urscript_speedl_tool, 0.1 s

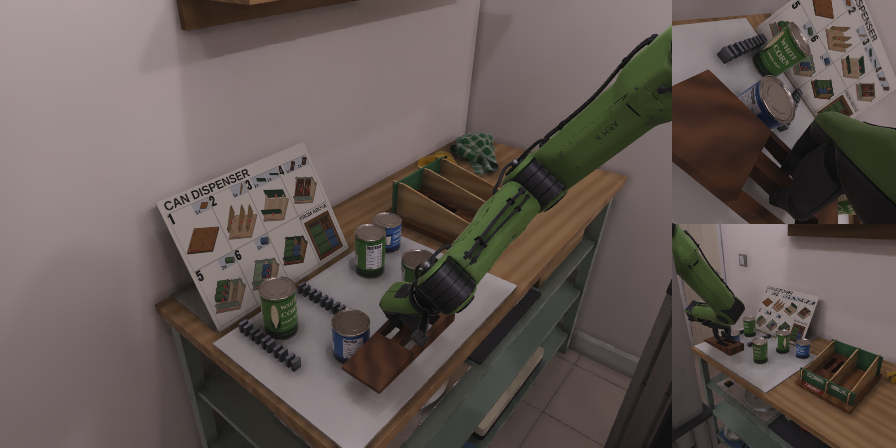R 120 658 700, 26 93 25, -73 2 69, 3, tips 15 33 124, 16 59 125, 7 44 64, -10 38 58. Base. Camera 1541, -1 52 86, 100 2 0

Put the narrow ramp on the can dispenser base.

speedl(in_tool([-0.039, 0.000, -0.094, 0.00, 0.00, 0.00]), a=5)
rq_move(255)
set_thumb([0.000, 0.000, 0.000])
set_index([0.000, 0.000, 0.000])
set_middle([0.000, 0.000, 0.000])
set_ring([0.000, 0.000, 0.000])
set_base([0.000, 0.000, 0.00])
